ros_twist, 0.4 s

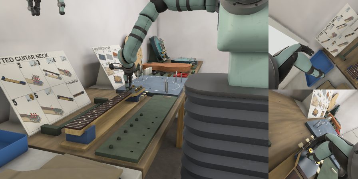R 485 -284 58, 0 0 -100, 22 -97 0, 21, tips 13 23 105, 20 56 105, 5 56 105. L 501 255 389, 0 0 -100, -100 0 0, 70, tips 12 2 105, 18 -80 105, 3 -81 105. Base. Camera 77 774 329, 32 -92 -24, -94 -33 0

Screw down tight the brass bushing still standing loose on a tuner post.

right_twist: {linear: {x: -0.001, y: -0.001, z: 0.025}, angular: {x: 0.00, y: -0.01, z: 0.40}}
right_gripper: {position: 0.021}
right_thumb: {thumb_x: 0.000, thumb_y: 0.000, thumb_z: 0.000}
right_index: {index_x: 0.000, index_y: 0.002, index_z: 0.000}
right_middle: {middle_x: 0.000, middle_y: 0.000, middle_z: 0.000}
left_twist: {linear: {x: 0.000, y: 0.000, z: 0.000}, angular: {x: 0.00, y: 0.00, z: 0.00}}
left_gripper: {position: 0.070}
left_thumb: {thumb_x: 0.000, thumb_y: 0.000, thumb_z: 0.000}
left_index: {index_x: 0.000, index_y: 0.000, index_z: 0.000}
left_middle: {middle_x: 0.000, middle_y: 0.000, middle_z: 0.000}
cmd_vel: {linear: {x: 0.000, y: 0.000}, angular: {z: 0.000}}
